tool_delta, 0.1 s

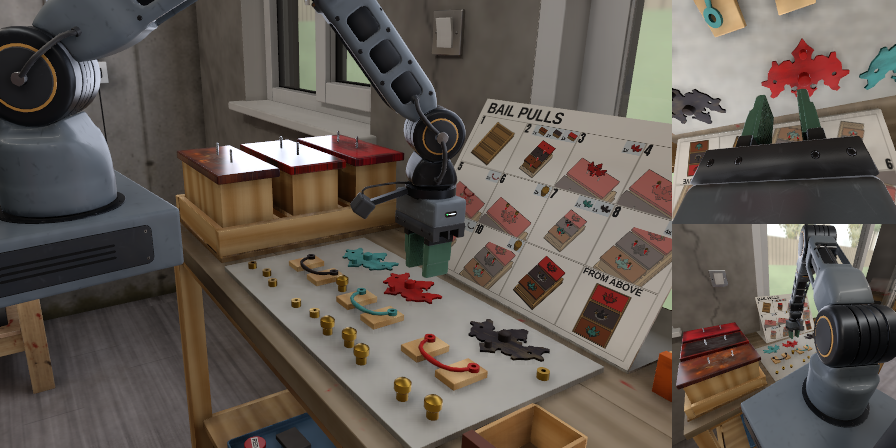R 131 316 767, 0 100 0, -44 0 90, 32. Base. Camera 376, 0 32 95, 100 0 0

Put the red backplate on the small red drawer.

R500501500500500500500 B500500500
